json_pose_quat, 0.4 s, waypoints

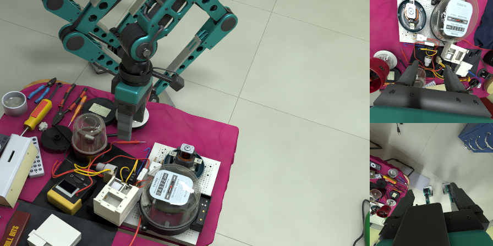R 472 21 366, 0 0 -100, 0 -100 0, 94. L 274 619 189, 10 17 -98, 70 69 19, 63. Camera 583 1290 1065, -36 -55 -75, -89 43 12
{"right": {"position": [0.472, 0.021, 0.366], "rotation": [0.000, 1.000, 0.000, 0.000], "gripper": 0.094}, "left": {"position": [0.274, 0.619, 0.189], "rotation": [0.015, 0.381, 0.919, 0.098], "gripper": 0.063}}

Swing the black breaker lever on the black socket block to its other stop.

{"left": {"position": [0.274, 0.618, 0.191], "rotation": [0.015, 0.382, 0.919, 0.094], "gripper": 0.094}}
